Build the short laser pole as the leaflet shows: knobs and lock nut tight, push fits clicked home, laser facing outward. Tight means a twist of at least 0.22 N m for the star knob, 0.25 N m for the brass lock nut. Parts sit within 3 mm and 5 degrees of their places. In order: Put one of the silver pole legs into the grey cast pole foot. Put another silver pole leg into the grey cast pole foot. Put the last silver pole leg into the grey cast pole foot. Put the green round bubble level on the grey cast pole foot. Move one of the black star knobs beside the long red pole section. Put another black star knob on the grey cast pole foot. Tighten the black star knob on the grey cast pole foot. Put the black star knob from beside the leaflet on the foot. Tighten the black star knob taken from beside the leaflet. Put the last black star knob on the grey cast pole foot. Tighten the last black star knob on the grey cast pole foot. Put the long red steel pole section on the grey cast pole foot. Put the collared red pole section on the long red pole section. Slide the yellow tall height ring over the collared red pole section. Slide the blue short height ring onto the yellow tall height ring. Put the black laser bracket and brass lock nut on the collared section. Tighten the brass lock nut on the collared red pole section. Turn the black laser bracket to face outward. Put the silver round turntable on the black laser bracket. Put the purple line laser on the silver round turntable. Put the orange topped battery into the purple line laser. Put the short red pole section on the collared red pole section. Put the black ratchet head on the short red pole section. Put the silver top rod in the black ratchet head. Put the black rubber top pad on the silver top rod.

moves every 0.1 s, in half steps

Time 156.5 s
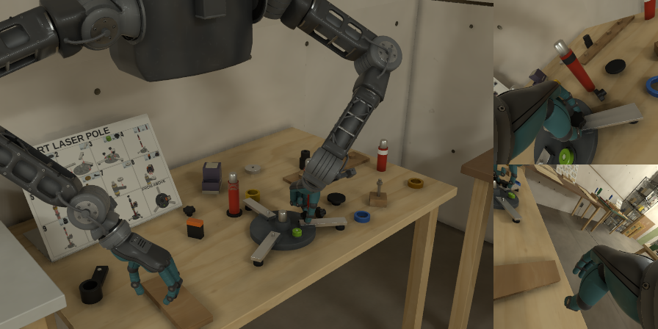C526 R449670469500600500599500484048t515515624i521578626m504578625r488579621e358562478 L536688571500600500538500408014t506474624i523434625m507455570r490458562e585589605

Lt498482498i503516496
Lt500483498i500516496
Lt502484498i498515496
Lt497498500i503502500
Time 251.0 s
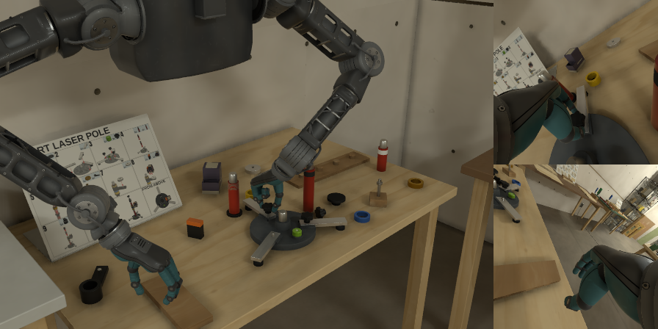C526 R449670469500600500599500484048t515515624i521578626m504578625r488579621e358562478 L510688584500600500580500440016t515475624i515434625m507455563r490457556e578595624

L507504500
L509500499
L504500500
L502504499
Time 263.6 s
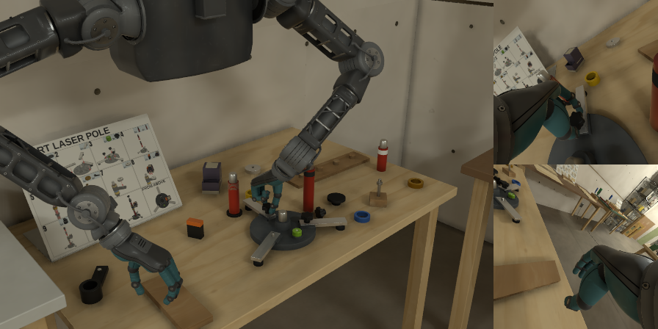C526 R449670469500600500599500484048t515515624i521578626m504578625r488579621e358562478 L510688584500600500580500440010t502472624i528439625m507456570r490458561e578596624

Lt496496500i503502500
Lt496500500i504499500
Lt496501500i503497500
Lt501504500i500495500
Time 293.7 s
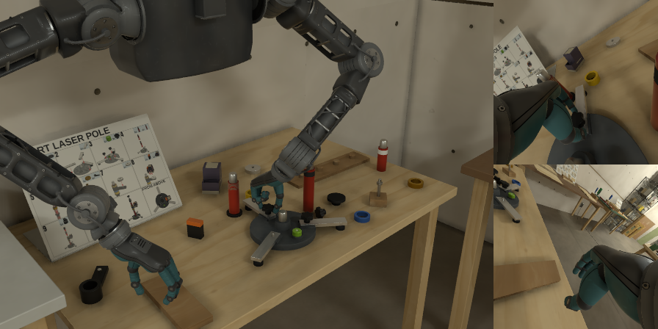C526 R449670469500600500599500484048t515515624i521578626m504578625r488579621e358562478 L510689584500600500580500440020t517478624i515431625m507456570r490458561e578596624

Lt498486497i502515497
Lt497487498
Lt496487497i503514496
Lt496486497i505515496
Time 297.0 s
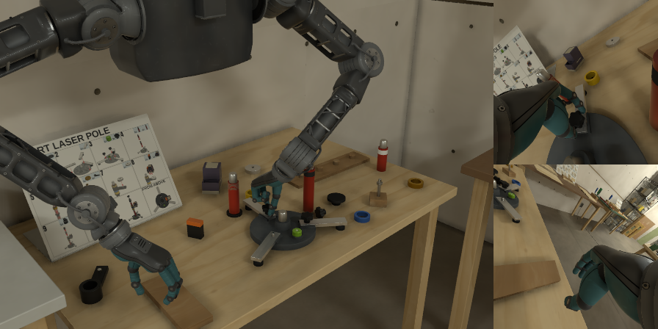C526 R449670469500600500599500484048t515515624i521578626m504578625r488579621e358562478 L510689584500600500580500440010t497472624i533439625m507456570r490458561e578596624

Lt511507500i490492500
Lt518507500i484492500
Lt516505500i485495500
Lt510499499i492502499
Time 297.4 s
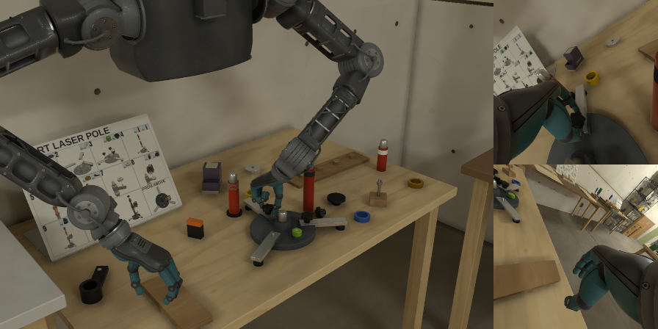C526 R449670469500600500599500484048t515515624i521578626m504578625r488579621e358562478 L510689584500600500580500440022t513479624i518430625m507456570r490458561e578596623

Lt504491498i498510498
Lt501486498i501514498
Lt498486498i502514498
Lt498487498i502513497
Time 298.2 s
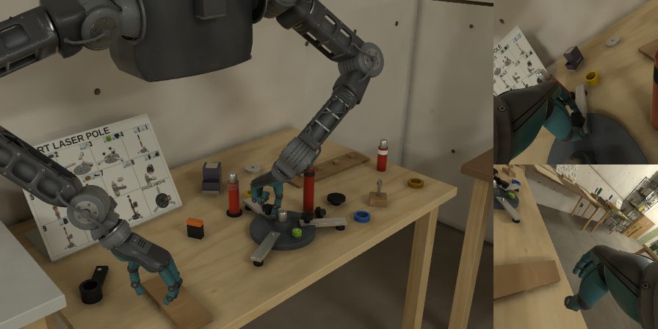C526 R449670469500600500599500484048t515515624i521578626m504578625r488579621e358562478 L510689584500600500580500440016t511476624i521435625m507456570r490458561e578596624

Lt495483497i505515496
Lt496482498i502515496
Li500515496
Lt493495499i503504500
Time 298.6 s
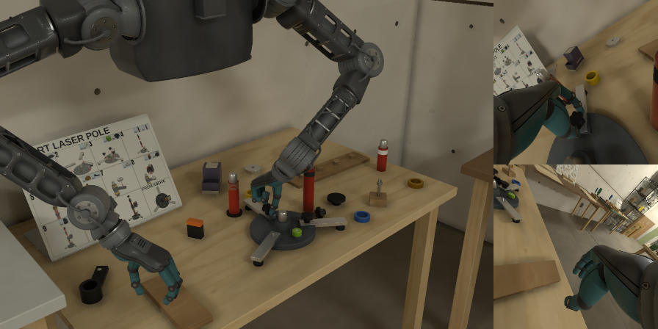C526 R449670469500600500599500484048t515515624i521578626m504578625r488579621e358562478 L510689584500600500580500440010t503472625i530440625m507456570r490458561e578596624

Lt493497499i504500500
Lt493499499i503498500
Lt499502500i500496500
Lt507507500i493493500
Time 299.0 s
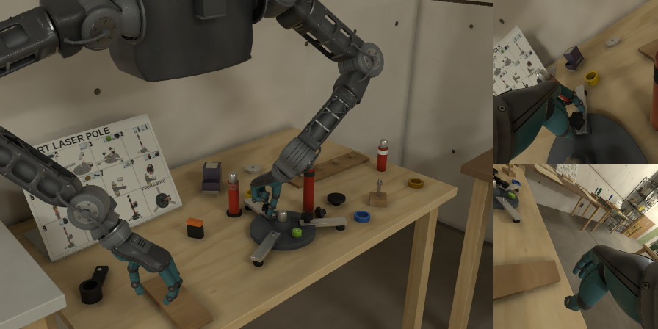C526 R449670469500600500599500484048t515515624i521578626m504578625r488579621e358562478 L510689584500600500580500440011t497472624i532437625m507456570r490458561e578596624

Lt515509500i486492500
L500500500t518507500i484494500
Lt513501500i489499500
Lt507494499i496506499
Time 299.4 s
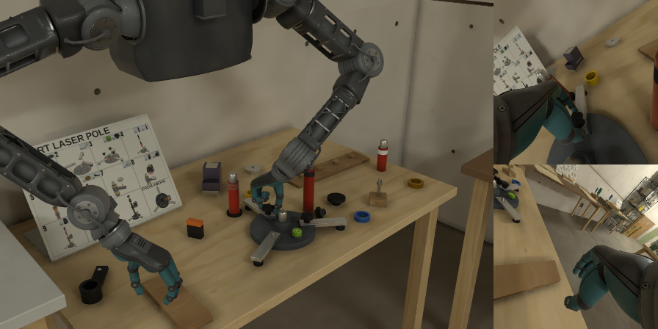C526 R449670469500600500599500484048t515515624i521578626m504578625r488579621e358562478 L510689584500600500580500440021t516479624i515430625m507456570r490458561e578596624

Lt502487498i500513498
Lt501486497i502515497
Lt497487498
Lt496487497i503514496
Lt495486497i504514496
Lt494486497i505515496
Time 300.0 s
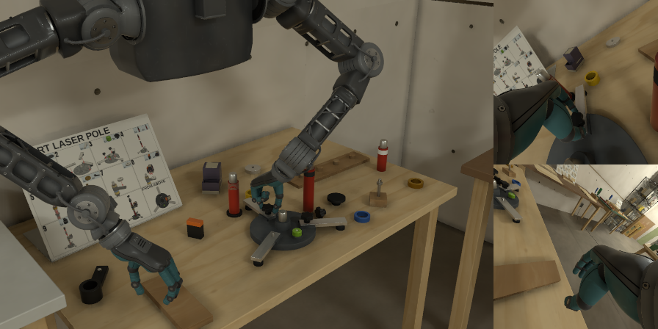C526 R449670469500600500599500484048t515515624i521578626m504578625r488579621e358562478 L510689584500600500580500440018t516477624i516432626m507456570r490458561e578596624

Lt493484497i506516496
Lt493484497i505515496
Lt493483498i503514497
Lt493483498i501514497
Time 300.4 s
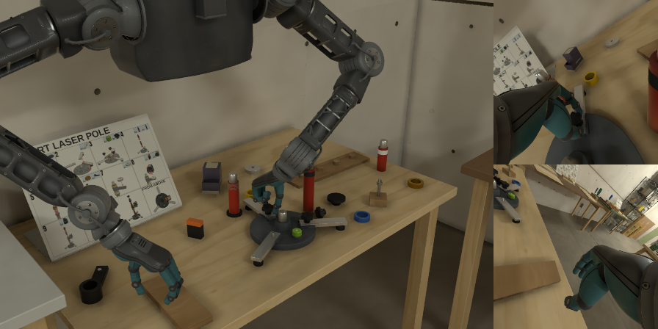C526 R449670469500600500599500484048t515515624i521578626m504578625r488579621e358562478 L511689584501600500580499440012t511474625i526439625m507456570r490458561e578596624

hold
Lt487495498i504500500
Lt486498498i505497500
Lt488499498i504496500
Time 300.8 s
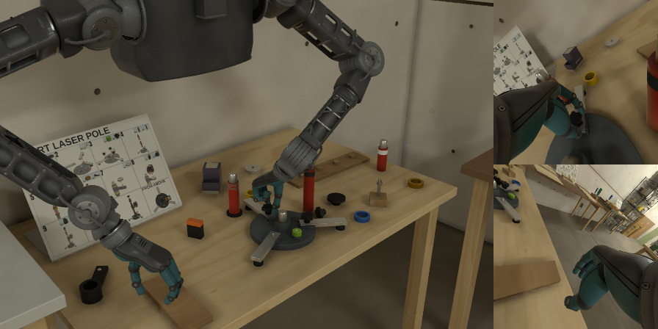C526 R449670469500600500599500484048t515515624i521578626m504578625r488579621e358562478 L511689584501600500580499440011t502474625i532440625m507456570r490458561e578596624

Lt500502499i497493500
Lt511508500i488491500
Lt518508500i483492500
Lt515504499i486497500
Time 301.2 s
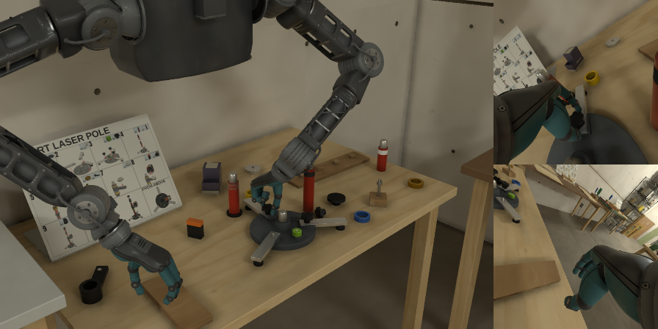C526 R449670469500600500599500484048t515515624i521578626m504578625r488579621e358562478 L510689584500600500580500440021t508479625i522431626m507456570r490458561e578596624

Lt509496499i493504499
Lt503489498i499511498
Lt501486497i502514497
Lt498488497i502514497
Lt497488498
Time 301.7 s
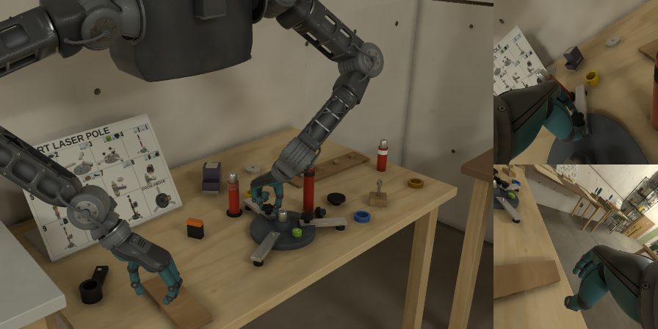C526 R449670469500600500599500484048t515515624i521578626m504578625r488579621e358562478 L510689584500600500580500440017t516476624i515433625m507456570r490458561e578596624

Lt496488498i503513497
Lt496487497i505514496
Lt495486497i506514496
Lt493485497i505515496
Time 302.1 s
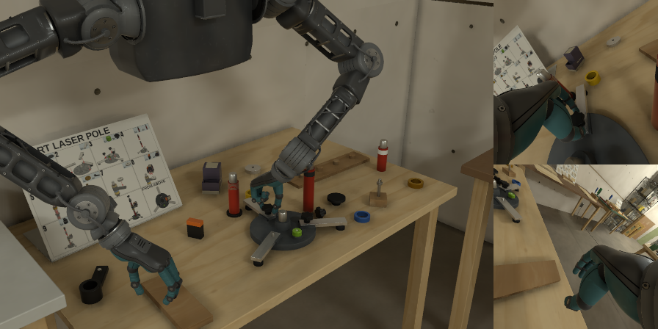C526 R449670469500600500599500484048t515515624i521578626m504578625r488579621e358562478 L510689584500600500580500440017t515476624i520433626m507456570r490458561e578596624

Li504515496
Lt493484497i503516496
Lt494483497
Lt498488498i500509497
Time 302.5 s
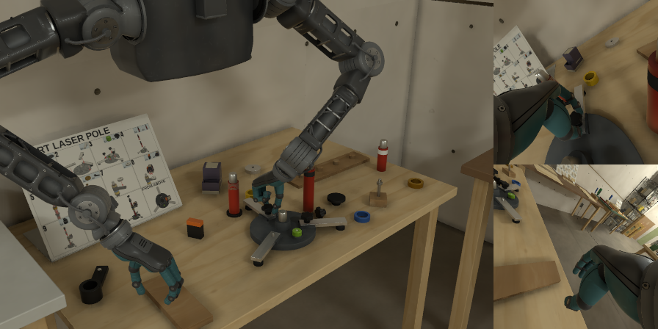C526 R449670469500600500599500484048t515515624i521578626m504578625r488579621e358562478 L511689584501600500580499440011t509473625i526440625m507456570r490458561e578596624

Lt495495499i501502499
Lt491500499i503496500
Lt491502499i503495500
Lt496503499i499494501
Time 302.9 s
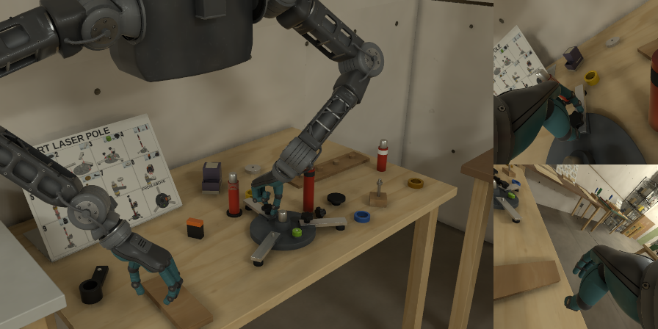C526 R449670469500600500599500484048t515515624i521578626m504578625r488579621e358562478 L510689584500600500580500440015t502476624i529436625m507456570r490458561e578596624

Lt505504499i493494500
Lt511504500i488495500
Lt512503500i489497500
Lt499499500i502500500m500500501r500500501
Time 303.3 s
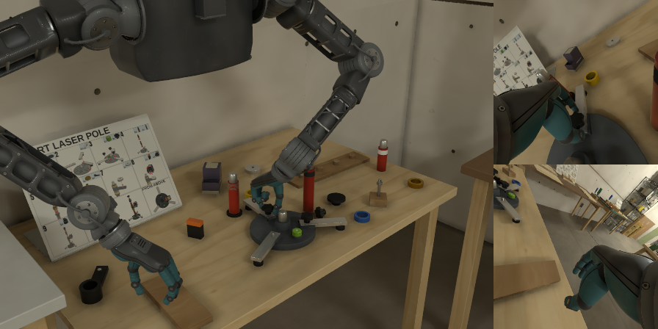C526 R449670469500600500599500484048t515515624i521578626m504578625r488579621e358562478 L510689584500600500580500440022t513480624i517430625m507456570r490458561e578596624

Lt501498500i500499500m499501503r500502504
Lt503499500i497498500m499501504
Lr500501503
L500500500500498500500t503504500i497495500
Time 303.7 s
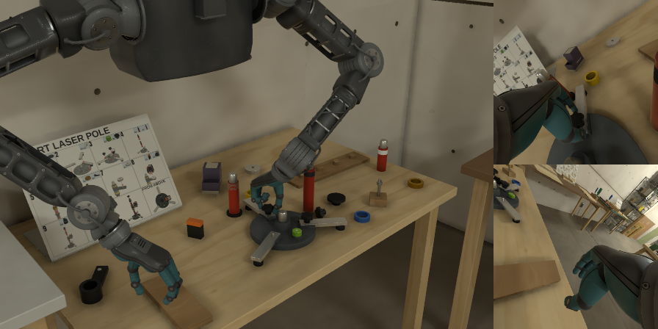C526 R449670469500600500599500484048t515515624i521578626m504578625r488579621e358562478 L510689584500600500580500440022t515479624i516428625m506457574r490460565e578596624

L499498498500488500500t500504500
L499496498500478500500
L499496498500474500500
L501498497500474500500
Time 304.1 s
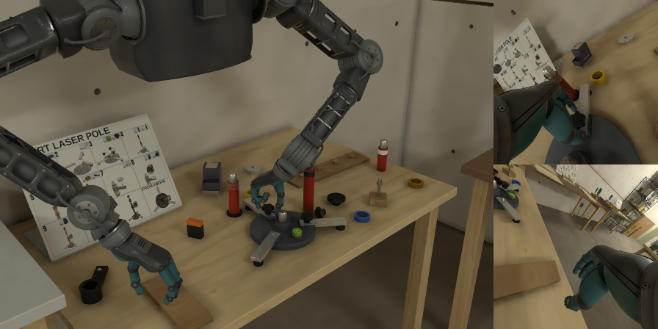C526 R449670469500600500599500484048t515515624i521578626m504578625r488579621e358562478 L510688583500600500589500454027t515483624i515424625m506457575r490460566e578594627

L501498497500484500500
hold
hold
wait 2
Lt500495500i500504500
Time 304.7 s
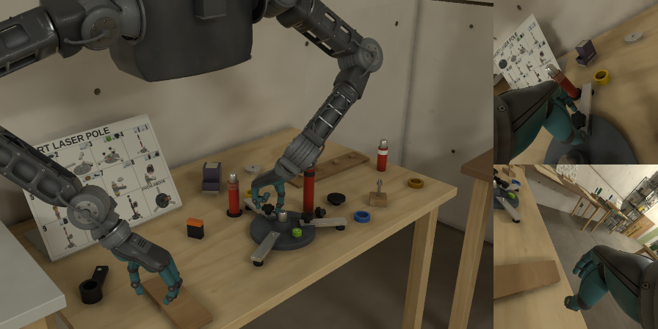C526 R449670469500600500599500484048t515515624i521578626m504578625r488579621e358562478 L510688583500600500591500458027t515483624i515424625m506457575r490460566e578594628

hold
Lt500495500i500504500
Lt500496500i500504500
Lt500497500i500504500
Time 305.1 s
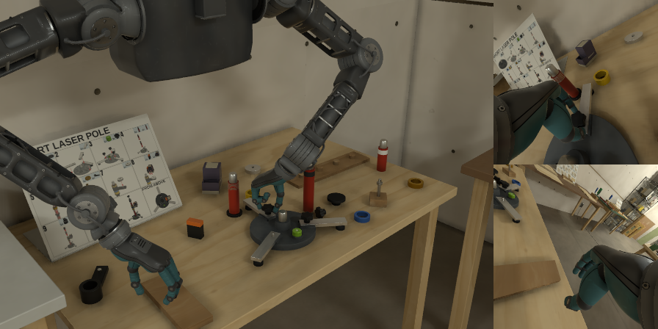C526 R449670469500600500599500484048t515515624i521578626m504578625r488579621e358562478 L510688583500600500591500458019t515477624i516429625m506457575r490460566e578594628

Lt500497500i500504500
Lt500501500i499504500
Li499504500
Lt500496499i500503499m500500499
Lt501487497i502510497m500500497r500500498
Lt502480495i503517495r500500497
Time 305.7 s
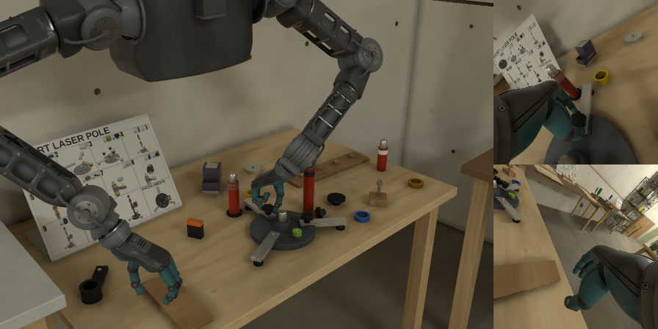C526 R449670469500600500599500484048t515515624i521578626m504578625r488579621e358562478 L510688583500600500591500458016t515476624i515433625m506457573r490460565e578594628

Lt502481495i503518494m500500497
Li502518494m500500497r500500497
L500500500500504500500t501481495m500500497r500500497
L500500500500512500500m500500497
